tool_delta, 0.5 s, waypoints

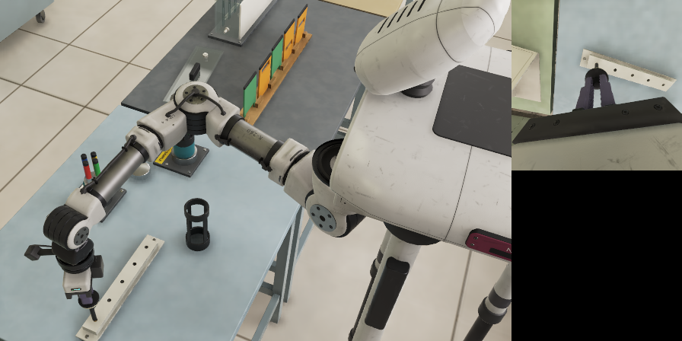R -301 1079 664, 0 100 0, -13 0 99, 13. Base. Camera 1205, 3 72 69, 100 -5 0

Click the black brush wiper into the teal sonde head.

R500503471500500499487 B500500500
